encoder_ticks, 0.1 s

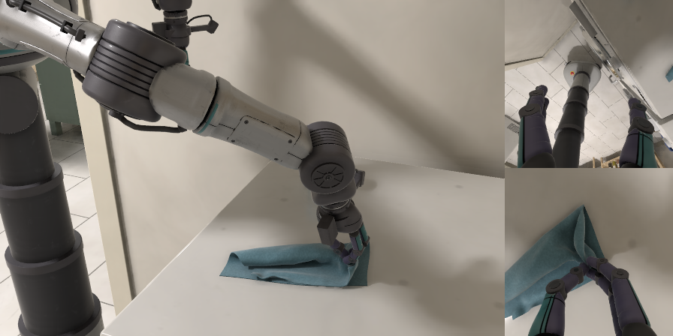R joints 68 58 78 51 118 44 -149, 395 -401 39, 31 17 -94, 62 -78 7, 0, tips 0 -5 97, 8 3 97, -8 0 97. L joints 106 1 74 97 105 73 2, 271 -52 195, 0 0 -100, 0 -100 0, 83, tips 0 50 96, 8 -49 97, -8 -49 97. Torso joints 435. Camera 83 -926 456, 30 85 -43, 94 -35 -4
2826,2713,2938,2633,3396,2549,351,0,0,-5,97,8,3,97,-8,0,97,3253,2055,2888,3151,3238,2876,2070,83,0,50,96,8,-49,97,-8,-49,97,435

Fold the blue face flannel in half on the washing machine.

2815,2657,2961,2511,3423,2591,275,1,0,6,92,8,-4,94,-8,-6,93,3253,2055,2888,3150,3238,2876,2070,83,0,50,96,8,-49,97,-8,-49,97,435
